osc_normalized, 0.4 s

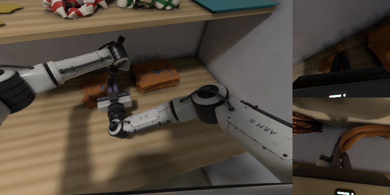R 588 138 889, 97 22 2, -22 97 -1, 6. L 690 154 856, 59 30 -75, 6 -94 -34, 8. Base. Head -3 52. Camera 146 -4 1294, 62 -3 -78, -5 -100 0

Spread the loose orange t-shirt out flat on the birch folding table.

[0.006, -0.040, 0.016, 0.002, 0.015, 0.012, 0.91, 0.020, -0.013, 0.066, -0.209, -0.177, 0.083, 0.91, 0.000, 0.000, 0.000, 0.000, 0.000]
